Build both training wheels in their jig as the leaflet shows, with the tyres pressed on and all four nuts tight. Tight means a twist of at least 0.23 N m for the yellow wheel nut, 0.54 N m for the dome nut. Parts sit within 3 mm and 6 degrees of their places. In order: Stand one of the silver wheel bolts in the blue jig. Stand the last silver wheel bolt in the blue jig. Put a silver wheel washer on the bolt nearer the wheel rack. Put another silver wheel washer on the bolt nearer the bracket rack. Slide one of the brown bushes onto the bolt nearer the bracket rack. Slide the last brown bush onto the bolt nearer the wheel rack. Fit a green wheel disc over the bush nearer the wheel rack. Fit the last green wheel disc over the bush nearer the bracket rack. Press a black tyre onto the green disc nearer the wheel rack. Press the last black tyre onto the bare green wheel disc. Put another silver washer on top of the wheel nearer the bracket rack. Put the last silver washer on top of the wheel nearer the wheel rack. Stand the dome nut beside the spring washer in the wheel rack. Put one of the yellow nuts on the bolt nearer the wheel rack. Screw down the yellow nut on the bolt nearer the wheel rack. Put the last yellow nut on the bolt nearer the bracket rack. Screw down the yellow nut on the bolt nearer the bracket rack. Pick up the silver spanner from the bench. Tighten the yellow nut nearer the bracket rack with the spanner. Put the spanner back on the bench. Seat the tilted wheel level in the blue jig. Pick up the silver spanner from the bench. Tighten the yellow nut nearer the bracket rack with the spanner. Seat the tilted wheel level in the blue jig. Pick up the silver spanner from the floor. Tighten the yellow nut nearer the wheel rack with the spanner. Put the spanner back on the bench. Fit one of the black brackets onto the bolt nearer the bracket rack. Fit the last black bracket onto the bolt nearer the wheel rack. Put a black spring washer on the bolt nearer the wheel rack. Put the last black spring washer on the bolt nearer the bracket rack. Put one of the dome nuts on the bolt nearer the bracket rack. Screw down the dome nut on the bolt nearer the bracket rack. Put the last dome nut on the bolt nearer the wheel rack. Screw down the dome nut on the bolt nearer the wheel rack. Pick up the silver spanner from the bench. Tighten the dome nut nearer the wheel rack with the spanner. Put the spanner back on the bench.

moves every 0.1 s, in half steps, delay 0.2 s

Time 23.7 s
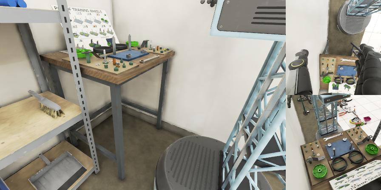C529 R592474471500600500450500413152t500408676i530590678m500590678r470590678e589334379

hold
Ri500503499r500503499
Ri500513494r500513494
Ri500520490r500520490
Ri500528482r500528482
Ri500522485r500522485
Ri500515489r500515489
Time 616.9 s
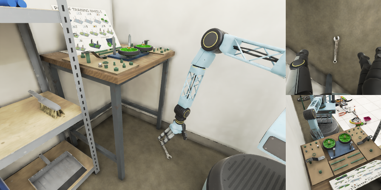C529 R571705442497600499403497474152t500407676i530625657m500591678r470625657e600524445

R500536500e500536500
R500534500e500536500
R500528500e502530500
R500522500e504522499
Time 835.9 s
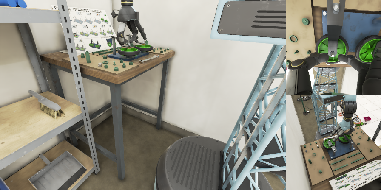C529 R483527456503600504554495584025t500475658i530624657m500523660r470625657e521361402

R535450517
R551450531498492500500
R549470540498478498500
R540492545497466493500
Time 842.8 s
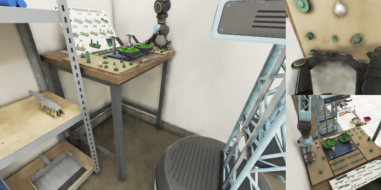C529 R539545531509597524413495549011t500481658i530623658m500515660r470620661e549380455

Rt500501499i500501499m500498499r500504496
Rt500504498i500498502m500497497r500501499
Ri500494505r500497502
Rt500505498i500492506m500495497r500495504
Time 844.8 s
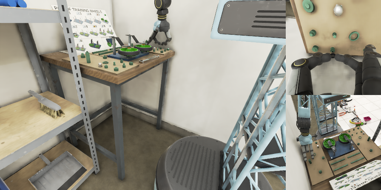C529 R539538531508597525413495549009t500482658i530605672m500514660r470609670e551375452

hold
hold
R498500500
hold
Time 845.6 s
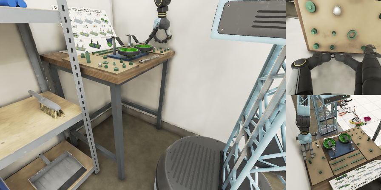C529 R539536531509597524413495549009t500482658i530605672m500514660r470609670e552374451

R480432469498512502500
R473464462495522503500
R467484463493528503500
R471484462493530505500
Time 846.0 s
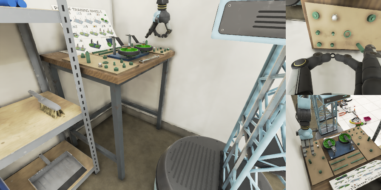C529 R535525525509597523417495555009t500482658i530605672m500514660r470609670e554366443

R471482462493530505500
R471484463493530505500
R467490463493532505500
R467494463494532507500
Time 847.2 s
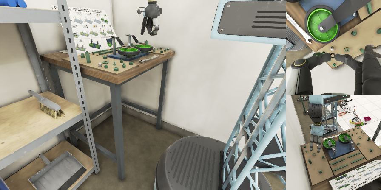C529 R517521503505600507470495595009t500482658i530605672m500514660r470609670e546362432

R468504465499524506500
R462508464499516504500
R457508463499512504500
R462508466500510502500
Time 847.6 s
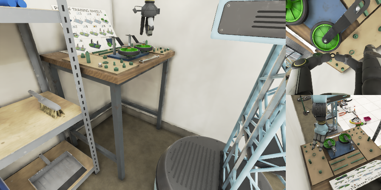C529 R510521495501600505488495599009t500482658i530605672m500514660r470609670e543361429

R474510476500508502500
R486512487
R495512493
R495512493
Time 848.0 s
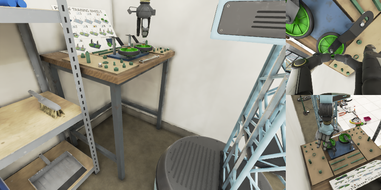C529 R504523490500600505494495600009t500482658i530605672m500514660r470609670e539362427

R495512495
R500508500
R502506502
R500506500
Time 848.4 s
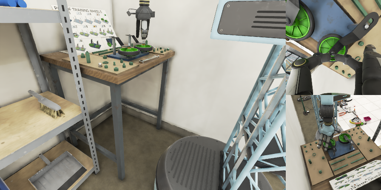C529 R504526489500600505493495600009t500482658i530605672m500513660r470609670e538363428

hold
hold
hold
R502500500
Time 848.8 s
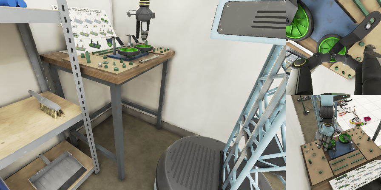C529 R504527489500600505493495600009t500482658i530605672m500513660r470609670e538363428

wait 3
R500500502
R502502502
R502504500
R500504498
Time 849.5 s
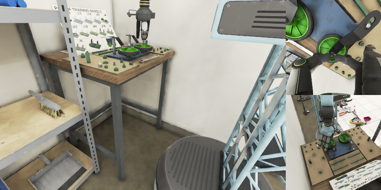C529 R504527490500600505493495600009t500482658i530605672m500513660r470609670e538363428

hold
hold
hold
hold
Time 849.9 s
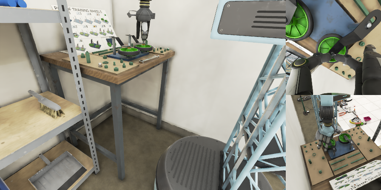C529 R504527490500600505493495600009t500482658i530605672m500513660r470609670e538364429

hold
R500502502
R500504502
R500506500
R500504500
R500504500
R500504502
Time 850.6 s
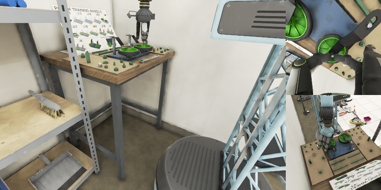C529 R504528490500600505493495600007t500482658i530605672m500512660r470609670e537364429

Rt500504498
hold
hold
Rt500502499i500507495m500498500r500504497
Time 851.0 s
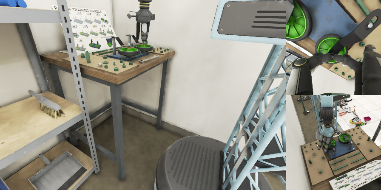C529 R504529490500600505493495600004t500483658i530605672m500510659r470609670e537364430

Rt500498499i500509494m500504500r500505496
Rt500494500i500516488m500510501r500513490
Rt500492500i500514490m500512501r500512491
Rt500492500i500508494
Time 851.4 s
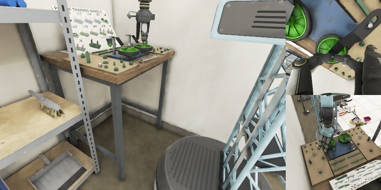C529 R504529490500600505493495600008t500482657i530611668m500514659r470611668e537364430

Rt500496500i500505496r500505496
Ri500506494r500505495
hold
hold
Ri500505496r500503497
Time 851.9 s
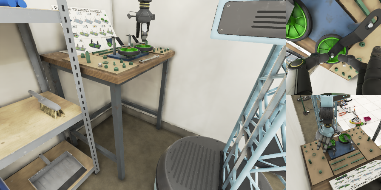C529 R504529490500600505493495600024t500475657i530621660m500523660r470621660e537364430

Rr500503497
Rr500503497
Rr500503497
Rr500503497
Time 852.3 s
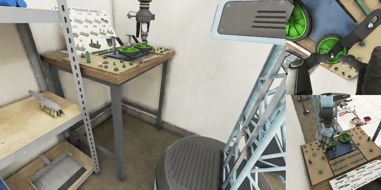C529 R504529490500600505493495600024t500475658i530623658m500523660r470618663e537364430

Rr500506494
Rr500507494
R500490498
R500480498
R500472500
R505474505500498500500t500499500
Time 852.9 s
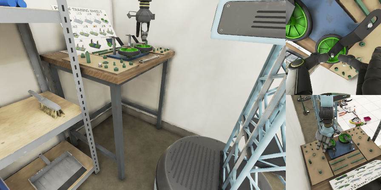C529 R504527490500600505493495600024t500475658i530623658m500523660r470623658e538363428

R526482522500484500500
R549492539500470500500m500501500
R563498550500462500500
R563500550500462500500
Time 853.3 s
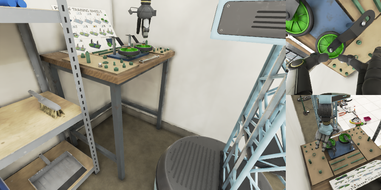C529 R509523494499600505483495598025t500475658i530623658m500523660r470624658e543361430

R553512541500468500500
R543528537500476500500
R536538534500482500500
R534536533500484500500
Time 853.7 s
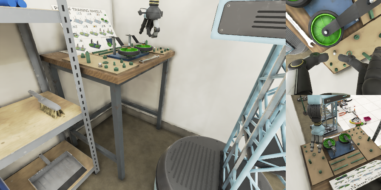C529 R519526503498600505461495592026t500474658i530623658m500524660r470624658e552363438

R525536519
R509536508
R500538500
R498534500
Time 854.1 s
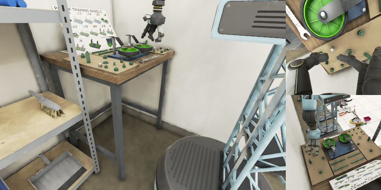C529 R524533507498600504454495589026t500474658i530623658m500524660r470624658e554369446

R500522500
hold
hold
hold
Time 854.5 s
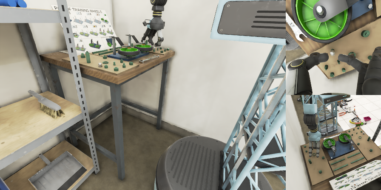C529 R524538507498600504454495589026t500474658i530623658m500524660r470624658e553371448

R498500500
hold
hold
hold
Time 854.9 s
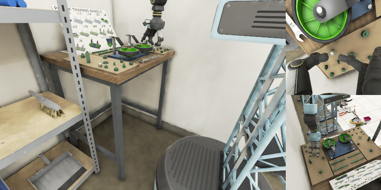C529 R524538507498600504454495589026t500474658i530623658m500524660r470624658e552371448

R502506500
R504512501
R504516503
R504514503
R502512500
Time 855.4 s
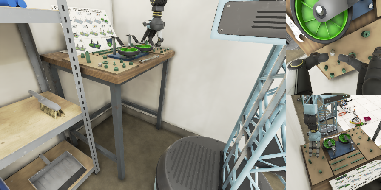C529 R524540507498600504454495589026t500474658i530623658m500524660r470624658e552372449

R500510500
R500510500
R500508500
hold
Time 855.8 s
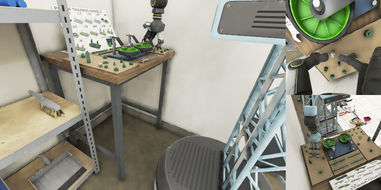C529 R525542508498600504454495589026t500474658i530623658m500524660r470624658e552374451

hold
R500500500
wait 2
Rt500504500i500501499m500497500
R498500498t500505500m500495500
hold
Rt500504500i500502498m500495500
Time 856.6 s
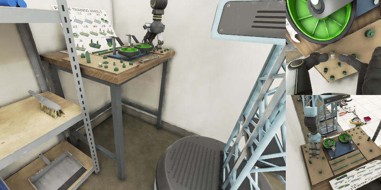C529 R525543508498600504454495589023t500476657i530623658m500523660r470624658e552374451

Rm500495500
Rt500503500m500495500
Rt500503500m500495500
Rt500504500m500495500
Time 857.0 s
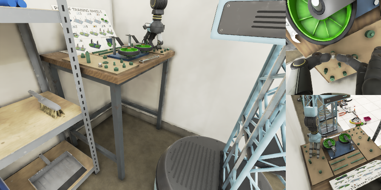C529 R524543507498600505454495589013t500480658i530622659m500516660r470624658e551374451

Rt500499500m500499500
Rt500501499i500500499m500497498r500498502
Ri500497503r500495504
Rt500503499i500495504m500495498r500493506
Rt500503499i500496503r500493505
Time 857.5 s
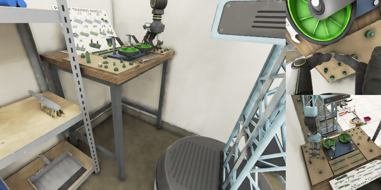C529 R524543507498600505454495589010t500481658i530620661m500514660r470623658e551374451

Rr500493505
Ri500495503r500494504
Ri500495504r500493505
R500498500i500494504r500493505
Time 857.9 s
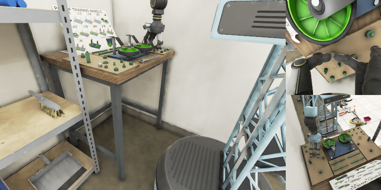C529 R524543507498600504454495589009t500481658i530615665m500513660r470614666e551374451

R502496500
R502494500i500499500
R500492500i500499500
Ri500497501
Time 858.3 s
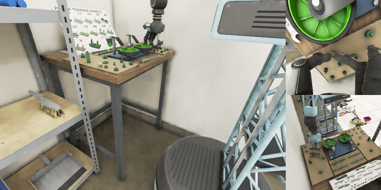C529 R525542508498600505454495589008t500482658i530609669m500513660r470607670e552374451

hold
hold
hold
hold
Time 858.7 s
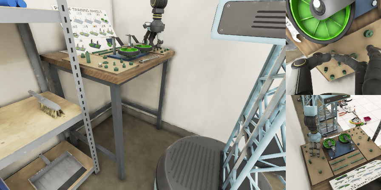C529 R525542508498600505454495589008t500482658i530606670m500513660r470607671e552373450

hold
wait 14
R500496500
R500492500
R502490500
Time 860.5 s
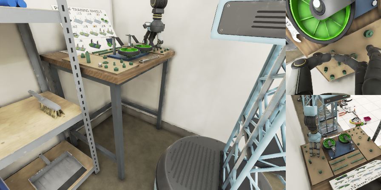C529 R525541508498600504454495589008t500482658i530606670m500513660r470607671e552373450

R502492500
R500492500
R500490500
R500486500
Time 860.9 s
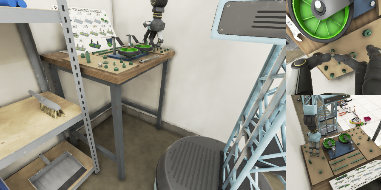C529 R525540508498600505454495589008t500482658i530606670m500513660r470607671e552372449

R500484500
R500482500
R500480500
hold
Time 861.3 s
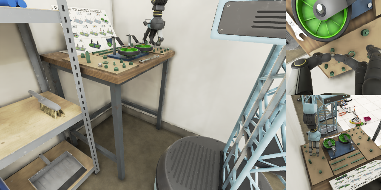C529 R525537508498600505454495589008t500482658i530606670m500513660r470607671e553370447

hold
hold
hold
hold
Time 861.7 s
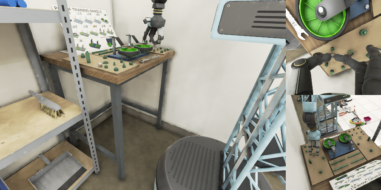C529 R525535508498600505454495589008t500482658i530606670m500513660r470607671e554370447

R496488497500514500500
R495476495500530500500
R493468493500538500500
R495470495500538500500
R496472497500538500500
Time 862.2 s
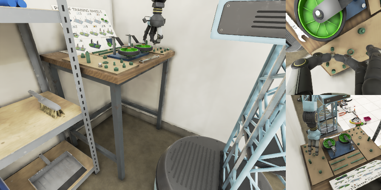C529 R524532507498600505466495594008t500482658i530606670m500513660r470607671e551367443

R493474494500538498500
R489476492500540498500
R484482487500538500500
R482488486500538500500
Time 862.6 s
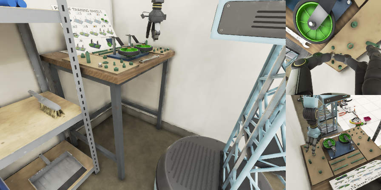C529 R523526506500600505493495600008t500482658i530606670m500513660r470607671e547364437

R482490486500538500500
R480488486500538498500
R483488484500538500500
R483486484500538500500
